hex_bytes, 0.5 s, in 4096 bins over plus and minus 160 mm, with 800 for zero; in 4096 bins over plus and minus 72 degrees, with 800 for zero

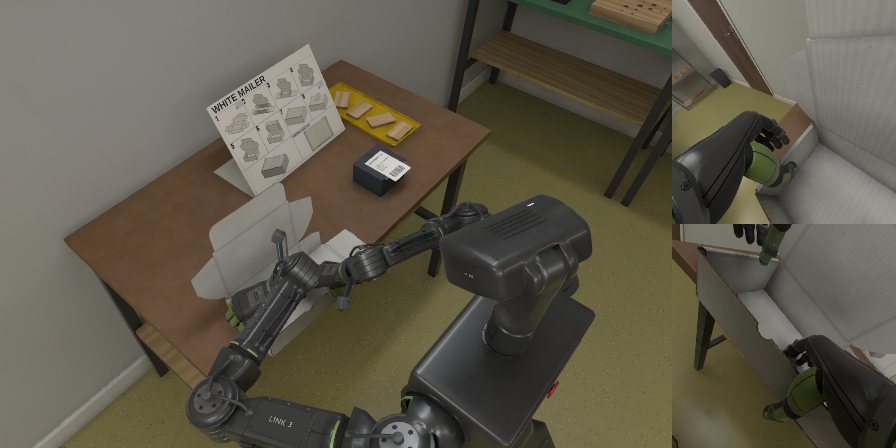R -37 1110 704, -3 100 1, -91 -3 41, 88, tips 15 -1 125, 21 98 125, 4 105 124, -12 95 122, -27 95 106. L -198 1020 617, -12 97 22, 94 4 34, 29, tips 15 -27 124, 21 -70 125, 4 -72 125, -13 -72 121, -28 -74 109. Base. Camera 1984, 0 76 65, 100 0 0

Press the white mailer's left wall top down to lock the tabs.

7FB8018018008008001BE8008008008008008008008008008008008008008008008058C58BA85D6BB97DB0C7EF88D8218017F08157FE815800800825800800811800800800800
